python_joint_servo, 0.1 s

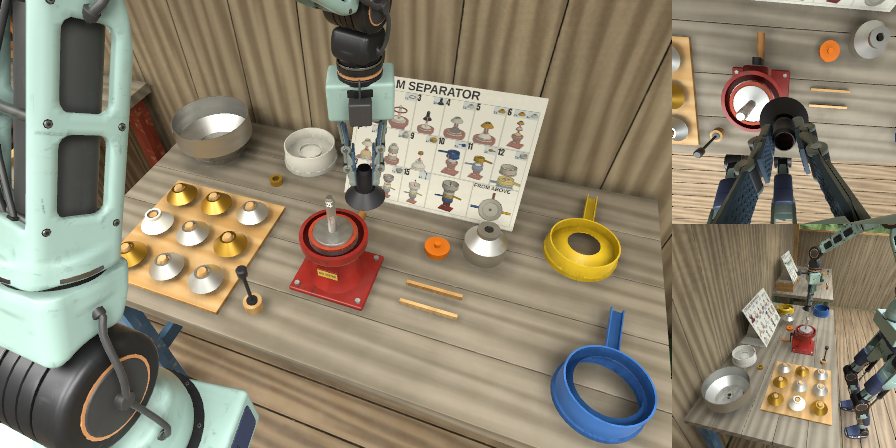R joints 10 26 -12 100 6 54 -35, 497 -166 302, 1 -1 -100, 17 -98 1, 25. Torso joints 408. Base. Camera -82 -286 815, 65 20 -73, 22 -97 -7
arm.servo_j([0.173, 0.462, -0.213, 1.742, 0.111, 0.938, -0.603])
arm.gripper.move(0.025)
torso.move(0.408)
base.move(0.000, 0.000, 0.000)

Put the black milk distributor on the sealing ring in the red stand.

arm.servo_j([0.094, 0.457, -0.194, 1.766, 0.104, 0.922, -0.507])
arm.gripper.move(0.013)
